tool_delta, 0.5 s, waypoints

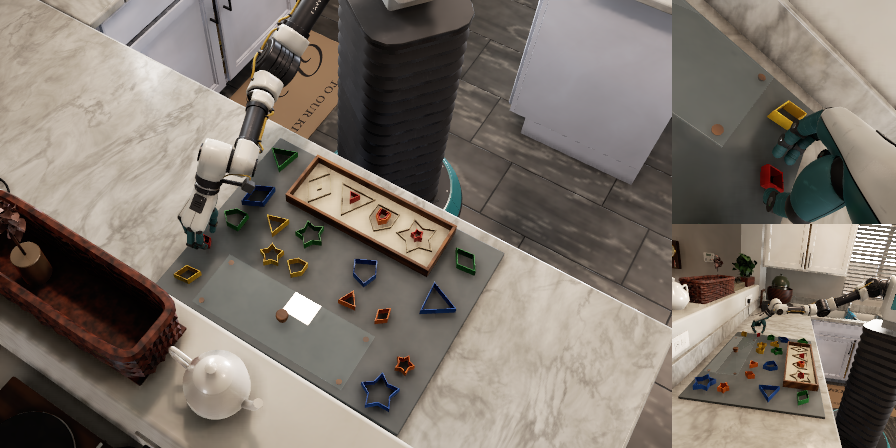R -308 1590 955, 0 100 0, -48 0 -88, 32, tips 15 23 124, 24 69 126, 6 70 125, -10 40 66, -21 38 59. Base. Camera 1642, 0 85 53, 100 -1 0

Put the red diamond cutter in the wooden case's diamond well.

R500499514500500500483t500508500i500488500m500490500r500500500l500500500 B500500500
